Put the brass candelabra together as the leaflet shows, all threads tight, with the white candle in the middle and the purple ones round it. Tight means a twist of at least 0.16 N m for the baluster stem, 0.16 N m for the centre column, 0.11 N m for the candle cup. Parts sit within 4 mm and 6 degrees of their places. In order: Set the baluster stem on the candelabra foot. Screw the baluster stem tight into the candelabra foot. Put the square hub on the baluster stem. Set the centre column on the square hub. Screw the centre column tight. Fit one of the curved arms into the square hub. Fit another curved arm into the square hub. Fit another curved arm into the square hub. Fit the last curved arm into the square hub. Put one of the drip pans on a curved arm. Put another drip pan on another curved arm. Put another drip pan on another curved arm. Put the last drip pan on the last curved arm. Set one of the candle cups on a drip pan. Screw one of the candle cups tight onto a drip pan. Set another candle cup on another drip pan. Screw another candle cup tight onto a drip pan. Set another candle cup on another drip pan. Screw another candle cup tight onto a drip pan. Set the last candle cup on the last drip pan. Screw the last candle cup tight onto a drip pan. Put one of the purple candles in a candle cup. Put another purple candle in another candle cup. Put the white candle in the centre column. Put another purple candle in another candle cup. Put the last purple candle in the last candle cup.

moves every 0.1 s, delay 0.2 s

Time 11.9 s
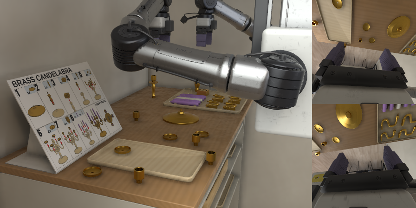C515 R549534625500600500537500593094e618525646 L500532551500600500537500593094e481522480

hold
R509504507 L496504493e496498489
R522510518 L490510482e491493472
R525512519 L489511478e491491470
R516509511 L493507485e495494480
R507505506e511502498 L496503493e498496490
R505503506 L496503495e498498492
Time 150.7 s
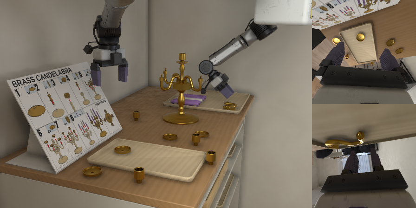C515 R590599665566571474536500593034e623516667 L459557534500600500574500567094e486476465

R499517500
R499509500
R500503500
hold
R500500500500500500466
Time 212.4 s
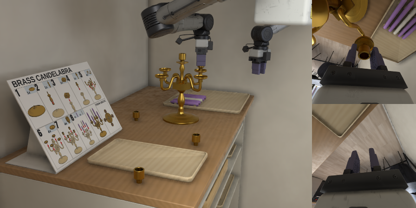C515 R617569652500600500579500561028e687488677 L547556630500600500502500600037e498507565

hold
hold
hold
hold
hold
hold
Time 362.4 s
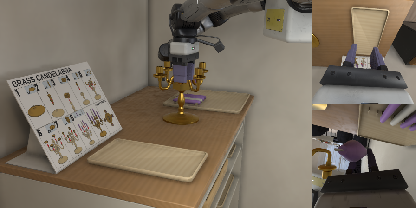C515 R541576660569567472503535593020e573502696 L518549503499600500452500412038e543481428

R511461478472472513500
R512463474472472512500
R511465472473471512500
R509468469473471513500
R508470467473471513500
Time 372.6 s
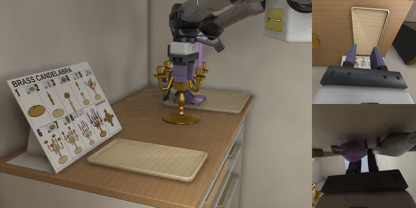C515 R543607673571564472537500593020e565517686 L518548503499600500452500412038e543481428

R496447496491495506500e516464523
R494440490483489510500e522465523
R491440484476483514500e522470519
R489445479471480518500e517477514
R485448475470477520500
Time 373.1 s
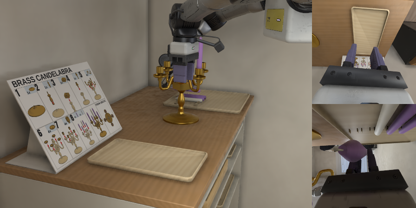C515 R541588670568567470529514595020e571505694 L518548503499600500452500412038e543481428

R484450472471477522500
R482453468471476523500
R480455466472476523500
R478458463474475524500
R478460462476475525500
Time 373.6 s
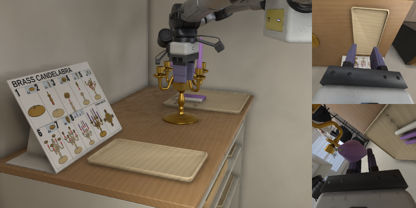C515 R534561657557572460478560577020e579495700 L518548503499600500452500412038e543481428

R477463460477475526500
R477465459477475526500e483493493
R475468457478475527500e480494491
R474471457480475528500e477499488
R474475455482475529500
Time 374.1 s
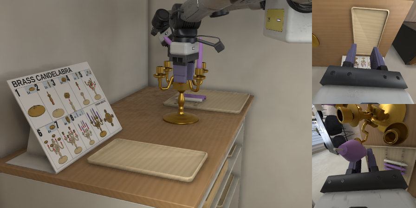C515 R522541637544575450424561525020e573492698 L518549503499600500452500412038e543481428

R474479453483475529500
R471487449485477528500
R470497448488480524500e466509474
R476514457493488515500e471512475
R484528471497495506500e480515480
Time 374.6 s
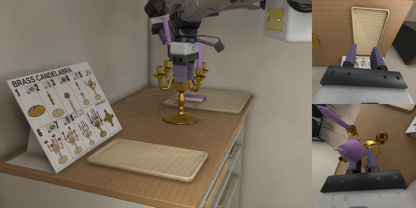C515 R508529613529577443405514471020e559494689 L518549503499600500452500412038e543481428

R492530487e491514489
R497522496e497510495
R499511501e501504500
hold
hold
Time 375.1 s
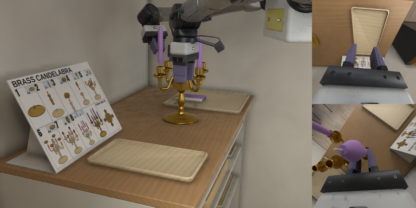C515 R501539599526576441409499460020e550500681 L518549503499600500452500412038e543481428

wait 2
R500503501501500501500
R500505501
R500507501
R500507501
R500507500
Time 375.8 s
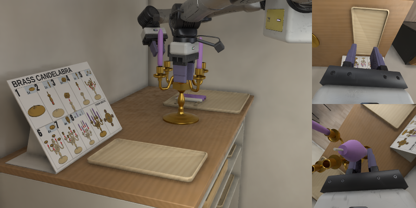C515 R501541600525577441408499460020e550500681 L518548503499600500452500412038e543481428

R500506500
hold
hold
hold
hold
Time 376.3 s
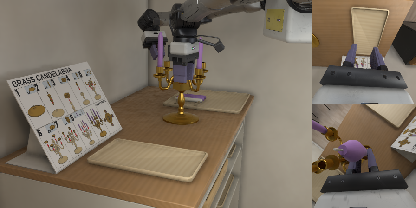C515 R501544600525577441408499460020e551502680 L518548503499600500452500412038e543481428

hold
R500503500
R500507500
R500509500
R500509500
R500507500
R500505500
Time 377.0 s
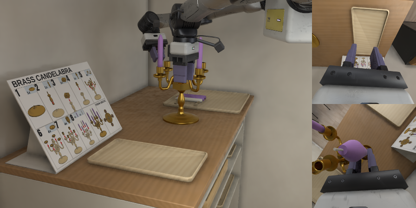C515 R501547600525577441408499460020e551503680 L518548503499600500452500412038e543481428

hold
hold
hold
R501502500501500500514
R501502500501500500511
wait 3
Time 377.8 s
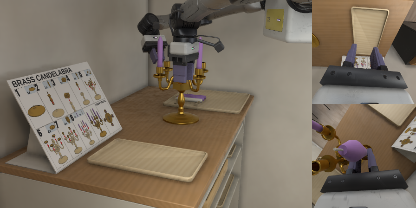C515 R500548600525577441408499460020e551504680 L517548503499600500452500412038e543481428

hold
R499500500
hold
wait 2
R497487509
R497476520501502498500
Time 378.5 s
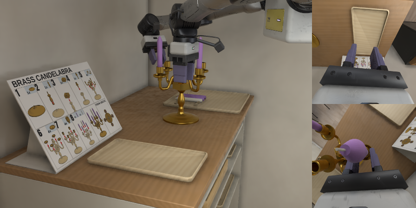C515 R500549600525577442408499460031e551504680 L518548503499600500452500412038e543481428

R509475533504509490500e516481519
R527485541509517480496
R539499544514524472500
R543511543518528467500
R543519543521531465500
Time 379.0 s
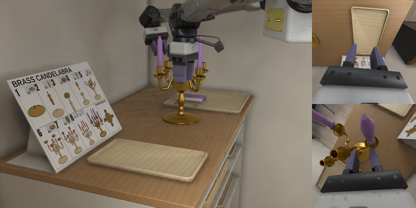C515 R505540612528577443405514472031e557498687 L517548503499600500452500412038e543481428

R543522544523531466500
R540525546525530467500e529493516
R538526547526530468500
R533527548528530469500
R531530549530529470500
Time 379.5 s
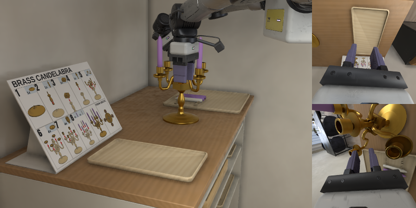C515 R526549635545575452432564535027e573494698 L518548503499600500452500412038e543481428

R527532549531528471500
R523534550532528472500
R518537548534527474500
R514541546535525476500e488510494
R509547539529520481500e482515490
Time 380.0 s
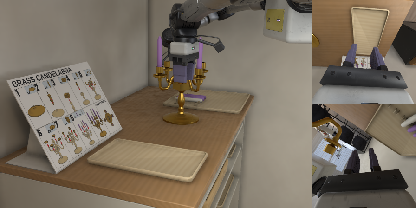C515 R541564660561569462499548587027e582495701 L518548503499600500452500412038e543481428

R504551532522515487500e479521487
R502551520513508493500e479526485
R500546511e481525484
R500534504
R499521501
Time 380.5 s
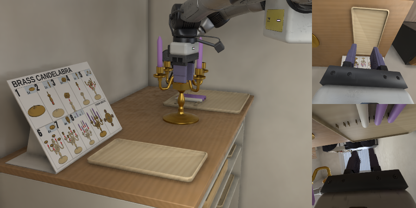C515 R546588679571564471538500593027e574504696 L518549503499600500452500412038e543481428

R499510500
hold
hold
hold
hold
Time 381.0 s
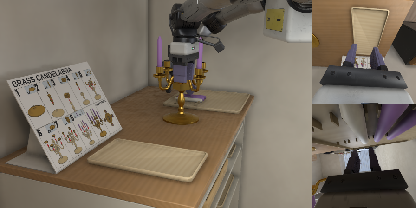C515 R546598680571564471537500593027e570510692 L518549503499600500452500412038e543481428

R501511502
R501521504
R502523503
R501518501
R500510501
hold
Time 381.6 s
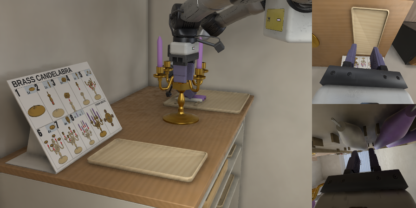C515 R546605681571564471538500593027e568515689 L518548503499600500452500412038e543481428

hold
R500500500500499500473
hold
R500500500500500500500
hold
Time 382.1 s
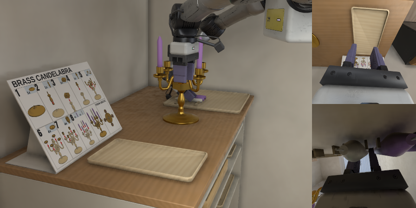C515 R546607681571564472537500593027e567517688 L518548503499600500452500412038e543481428

hold
hold
hold
hold
hold
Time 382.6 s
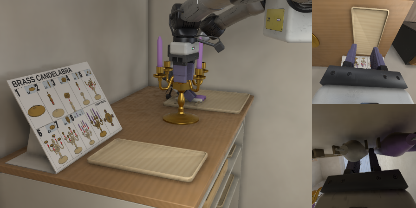C515 R546607681571564472537500593024e567517688 L518548503499600500452500412038e543481428

hold
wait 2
R500484499
R500466498498499501500
R497451495491495506500
R496446489483490511500e524464523
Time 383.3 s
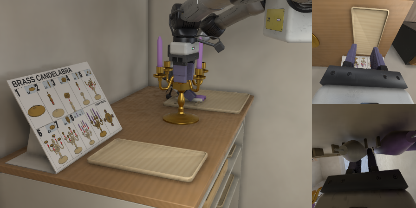C515 R546605681571564472537500593020e568515689 L518548503499600500452500412038e543481428

R494449481477486516500
R492457474474483519500
R490463469473481522500
R489466465473480523500
R488467464475480524500
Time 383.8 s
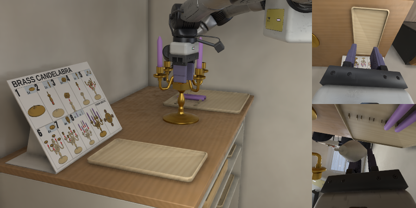C515 R544580674562570465515534593020e580500699 L518549503499600500452500412038e543481428

R488467463476480525500
R488467463477479526500
R488467464479479527500
R488465464481479528500
R488464464482479528500
